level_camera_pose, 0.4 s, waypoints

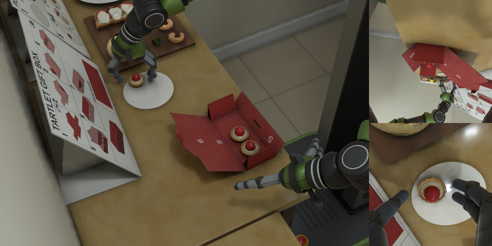R -203 982 950, 0 100 0, 99 0 13, 68, tips 0 -43 146, 12 42 146, -12 42 146. L 147 924 602, -30 70 65, -89 4 -45, 126, tips 0 103 127, 12 -102 129, -12 -101 129. Base. Camera 1014, -5 78 62, 100 7 0
R449745488500600500599500513068t500500500i500500500m500500500 L537731401470570565411504455126t500500500i500500500m500500500 B500500500

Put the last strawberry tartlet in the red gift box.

R449747488500600500599500513067t500502500i500498500m500498500 Lm500499499
